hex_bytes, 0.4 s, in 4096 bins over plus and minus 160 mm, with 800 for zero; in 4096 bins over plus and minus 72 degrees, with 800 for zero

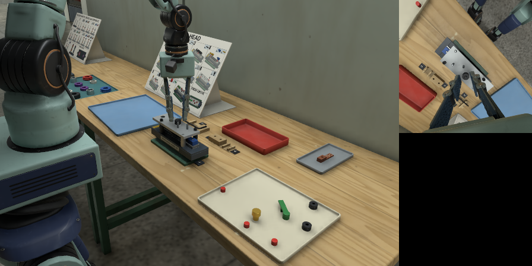R -62 405 946, 0 100 0, -99 0 -14, 28. Base. Camera 522, 0 45 90, 100 -1 0

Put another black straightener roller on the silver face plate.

A835CE6C38047FE8A4B67800800800
